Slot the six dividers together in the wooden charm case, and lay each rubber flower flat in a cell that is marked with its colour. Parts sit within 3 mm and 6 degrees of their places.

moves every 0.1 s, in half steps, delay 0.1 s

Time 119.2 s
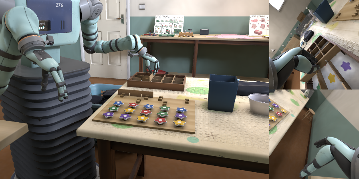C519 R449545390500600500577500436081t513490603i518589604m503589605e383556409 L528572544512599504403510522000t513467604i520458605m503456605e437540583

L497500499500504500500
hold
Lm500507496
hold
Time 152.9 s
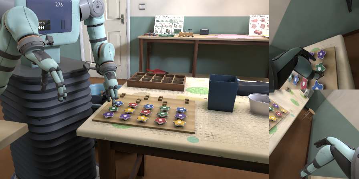C519 R449545389500600500577500436081t513490603i518589604m503589605e383556409 L481576446500600499455500589025t513487604i513435605m505464563e463561535

L499516503
L498516501
L498514501
L500510500
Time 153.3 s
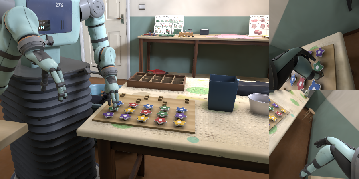C519 R449545389500600500577500436081t513490603i518589604m503589605e383556409 L481580446500600500455500589025t513487604i513435605m505464563e464560537

hold
hold
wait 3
Lt500495500i500505500
hold
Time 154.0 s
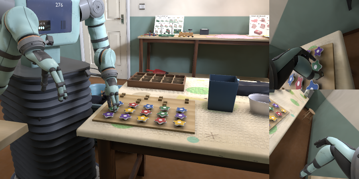C519 R449545389500600500577500436081t513490603i518589604m503589605e383556409 L481581446500600499455500589024t513487604i513436605m505464563e464560537

Lt500495500
Lt500499500i500501500
Lt500496499i500504499m500500499
Lm500500497
Li500505499
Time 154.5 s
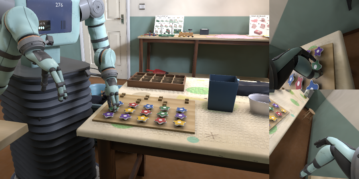C519 R449545389500600500577500436081t513490603i518589604m503589605e383556409 L481581446500600499455500589020t513484604i513438605m505464562e464560537

Lt500496500m500500497
Lm500500497
Lt500495500
Lm500500498
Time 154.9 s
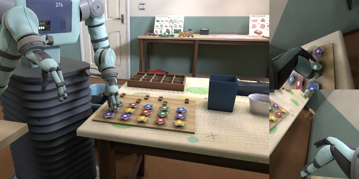C519 R449545389500600500577500436081t513490603i518589604m503589605e383556409 L481581446500600499455500589020t513484605i513439605m505463558e464560537

L498494501t500494499i501506500
L498490501m500499498
L500484500t500494499
L500478500t500494499i500507499
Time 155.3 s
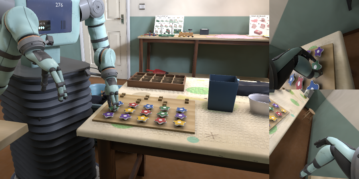C519 R449545389500600500577500436081t513490603i518589604m503589605e383556409 L481580446500600499455500589019t513483605i513439606m505463556e464560537

L501474502
L506472506
L509474508t500493499m500500499
L512478514
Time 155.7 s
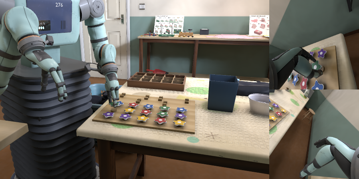C519 R449545389500600500577500436081t513490603i518589604m503589605e383556409 L482575447500600499455500589019t513483604i512440606m505462555e464561535

L510484513
L504492507i502507499
Lt501492499
hold
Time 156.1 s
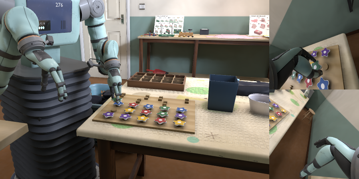C519 R449545389500600500577500436081t513490603i518589604m503589605e383556409 L484572448500600499455500589019t512483604i513440606m505462554e465560535

Li501508498m500500499
Li500508498
hold
hold
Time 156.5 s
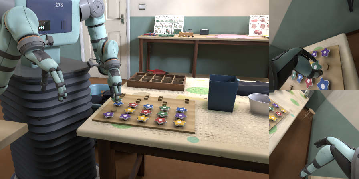C519 R449545389500600500577500436081t513490603i518589604m503589605e383556409 L484572448500600499455500589019t513483605i513440605m505462554e465560535

L502496508
L507494517
L514494529500498500500
L523494540
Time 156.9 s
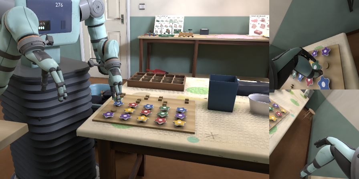C519 R449545389500600500577500436081t513490603i518589604m503589605e383556409 L485572451500600499455500589019t513483605i513440605m505462553e465560538

L530494552500496500500
L536496562500494500500
L541498571500494500500
L545500575500494500500
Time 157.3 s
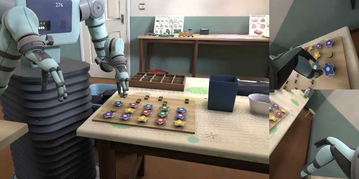C519 R449545389500600500577500436081t513490603i518589604m503589605e383556409 L493571463499600499452501588019t513483605i513440605m505463553e466557551

L548500576502494499500
L548498576501494497500
L547496579499494498500
L546496580500494500500
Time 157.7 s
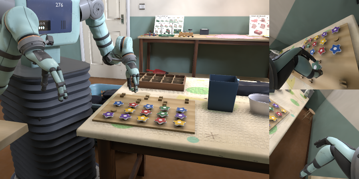C519 R449545389500600500577500436081t513490603i518589604m503589605e383556409 L504571480500600499448501586019t513483605i513440605m505462553e467549568

L545496578502494499500
L543498579501494497500
L542500582501492497500
L544500581500492500500e480460546
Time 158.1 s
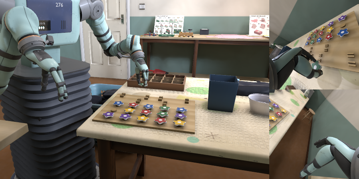C519 R449545390500600500577500436081t513490603i518589604m503589605e383556409 L514571498501600499444501583019t513483605i513440605m505462553e465539582

L543500579500494500500
L541500576501494497500
L540500569501494497500
L536500562502494499500e492478518
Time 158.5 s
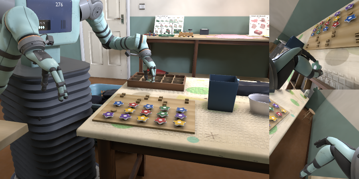C519 R449545390500600500577500436081t513490603i518589604m503589605e383556409 L522572513501600499441502581019t513483605i513440605m505462553e462532589

L527504551
L520506539500496500500
L512504525
L506502515
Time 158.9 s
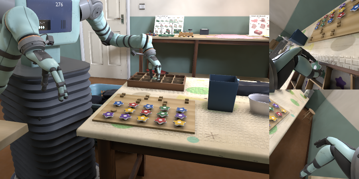C519 R449545390500600500577500436081t513490603i518589604m503589605e383556409 L530573525501600498438502578019t513483605i513440605m505462553e461528593

hold
hold
L497496499
hold
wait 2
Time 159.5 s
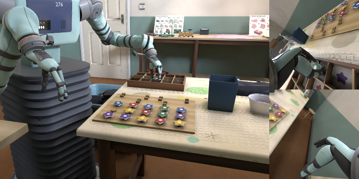C519 R449545390500600500577500436081t513490603i518589604m503589605e383556409 L530574526501600499438502578019t513483605i513440605m505462553e461528593

hold
L497496499
L496496498
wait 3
L498498501501502497500
L496502500502504496500
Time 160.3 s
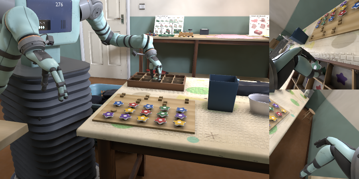C519 R449545390500600500577500436081t513490603i518589604m503589605e383556409 L530574526501600499438502578019t513483605i513440605m505462553e461528593

L493504500504504495500
L493504500504504495500
L496504500504504495500
L497504499
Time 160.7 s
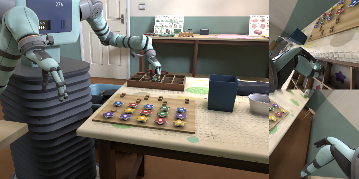C519 R449545390500600500577500436081t513490603i518589604m503589605e383556409 L530575526504600501440501580019t513483605i513440605m505462553e460528592

L497504499
L498504501
L498504501
L498504501
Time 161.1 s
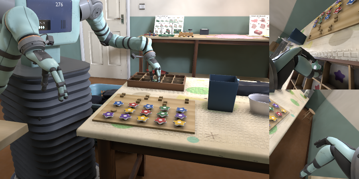C519 R449545390500600500577500436081t513490603i518589604m503589605e383556409 L530577526505600502441501581018t512483605i513440605m505462553e459529592

L497504502
L497496499
L497494499
hold
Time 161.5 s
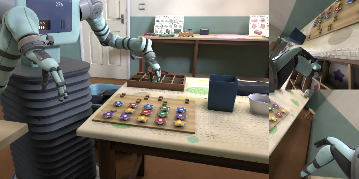C519 R449545390500600500577500436081t513490603i518589604m503589605e383556409 L530577526505600502441501581018t512482605i513440605m505462553e459529592

hold
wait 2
L497490502499502505500
L495486503496504509500
L497490502497502506500
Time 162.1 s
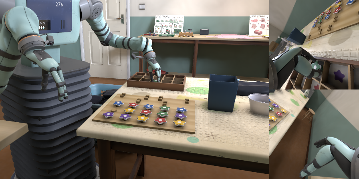C519 R449545390500600500577500436081t513490603i518589604m503589605e383556409 L529576526502600501442500581018t512482605i513440605m505462553e461527593

hold
L497496499
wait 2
Lt500494499i501505499
Lt500498500i500502500
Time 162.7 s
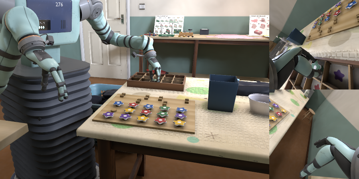C519 R449545390500600500577500436081t513490603i518589604m503589605e383556409 L529576527501600500442500582018t513482605i513440605m505462553e461527593

Lt500501500i500499500
Lt500502500i500499500
Lt500502500i500499500
Lt500503500i500498500
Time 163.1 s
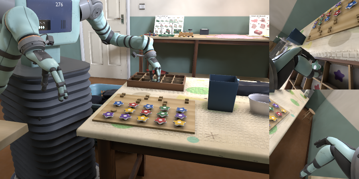C519 R449545390500600500577500436081t513490603i518589604m503589605e383556409 L529576527501600500442500582020t512483605i513438605m505462553e461527593

Lt500504500
hold
Lt501504500
Lt501504500
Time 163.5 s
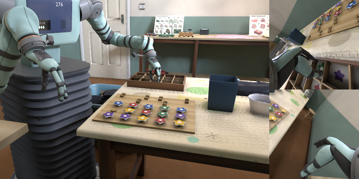C519 R449545390500600500577500436081t513490603i518589604m503589605e383556409 L529576527501600500442500582022t512484604i513436605m505462553e461527593

Lt501505500
hold
hold
Lt501504501
L498498501500502500500t501498501i500504500m500501509
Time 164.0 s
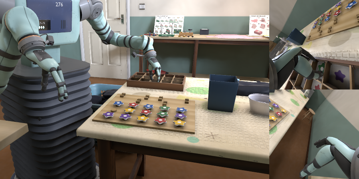C519 R449545390500600500577500436081t513490603i518589604m503589605e383556409 L529576527501600500442500582024t512486604i513436605m505462553e461527593

L499496503498514501500t501496500i500505500
L499496503498526501500t500494500i500505500
L500500504498530501500t500494500i500505500
L500502504498528501500t500495500i500505500
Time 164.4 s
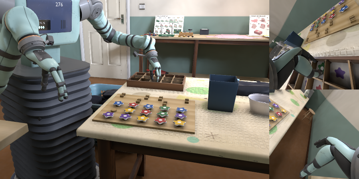C519 R449545390500600500577500436081t513490603i518589604m503589605e383556409 L529576527500600500456500590015t513480605i513442605m505464562e465523595

L499506503500518500500t500495500i500506500
L498508501t500495500i500506500
L497508499t500495500i501506500
L497508499t500495500i501505500
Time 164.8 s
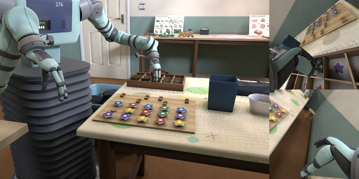C519 R449545390500600500577500436081t513490603i518589604m503589605e383556409 L529578528499600500464500593006t513475605i513449606m505464562e466523594

L498508501t500495500
L498508501t500497499i500503499
L497506499t500493498i501508498m500500498
L497506499t500499500i500501500m499500500
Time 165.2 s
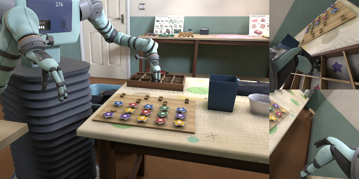C519 R449545390500600500577500436081t513490603i518589604m503589605e383556409 L529581528499600499463500593000t513469604i514454605m505463562e466525594

L498506501t500496499i500503499m500500499
L498496501t500501501i500496501m500500501
Li499496501
hold
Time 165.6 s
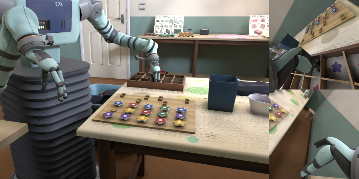C519 R449545390500600500577500436081t513490603i518589604m503589605e383556409 L529581528499600500463500593000t513468604i514454605m505464562e466525593

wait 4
Lt499501500
L501498502
hold
L501498502i500498500
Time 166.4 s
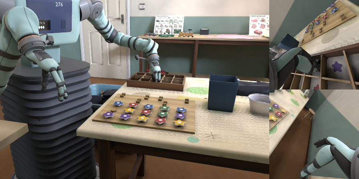C519 R449545390500600500577500436081t513490603i518589604m503589605e383556409 L530581528499600500463500593000t513469604i513453605m505463562e466525593

L501498502
L501498502
hold
L500496500
Lt500496499i500504499m500500499
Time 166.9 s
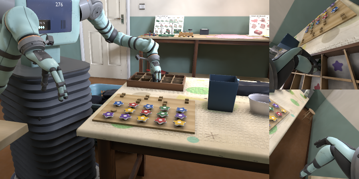C519 R449545390500600500577500436081t513490603i518589604m503589605e383556409 L530581528499600500463500593000t513469604i514452605m505463562e467524593

L498498501t501492497i501507497m500500497
Li501507498
Lt500503501i500498501m500500501
hold
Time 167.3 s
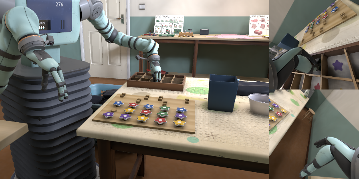C519 R449545390500600500577500436081t513490603i518589604m503589605e383556409 L530581528499600500463500593000t513466604i514455605m505463561e466525593

hold
L497492499m500500501
L499486498t500502501
L499478498t500501500
L497472499
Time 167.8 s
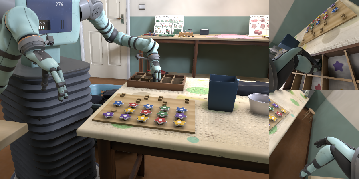C519 R449545390500600500577500436081t513490603i518589604m503589605e383556409 L530579528499600500463500593000t513469605i514453605m505464562e467523594

L497472499
L497474499
hold
L497492499
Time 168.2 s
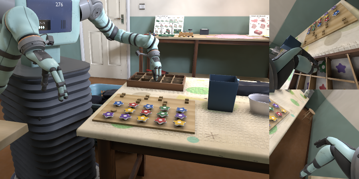C519 R449545390500600500577500436081t513490603i518589604m503589605e383556409 L530574528500600500463500593000t513469604i514453605m505464562e468520596

hold
hold
L497496495496500500500t500503500i499496500
L496494489491500501500t500509500i499490500
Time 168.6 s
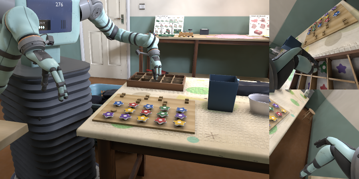C519 R449545390500600500577500436081t513490603i518589604m503589605e383556409 L530574528499600499463501593000t513469604i514453605m505464562e468520596

L496492484489500501500t500514500i499485500
L496492481486502503500t500517500i499483500
L496492481486502503500t500518500i500482500
L498492480485500502500t500518500i500483500
